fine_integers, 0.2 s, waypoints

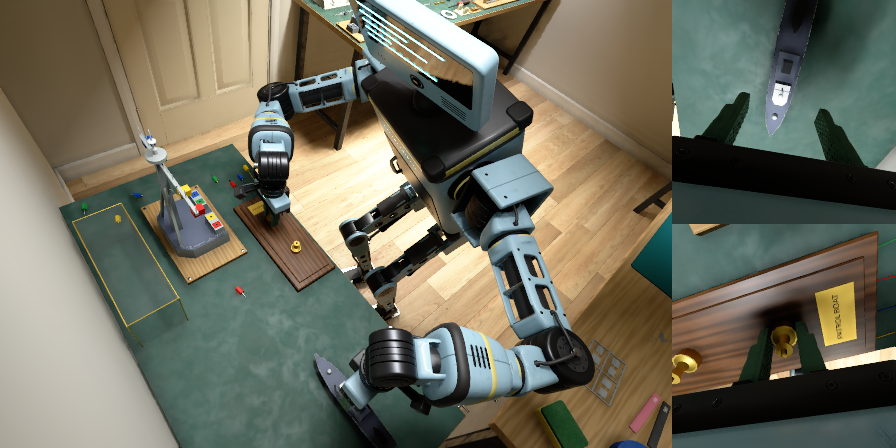R 490 -57 35, 0 0 -100, 20 -98 0, 27. L 482 462 141, 0 0 -100, 96 29 0, 74. Base. Camera 710 538 889, -36 -48 -80, -90 40 17
48996,-5667,3527,-31247,-3104,-26,2657,48236,46158,14106,18681,25250,-46,7356,0,0,0

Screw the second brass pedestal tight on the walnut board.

48984,-5651,3536,-31358,-1669,-27,30,48244,46159,14103,18681,25251,-46,7356,-6,4,0
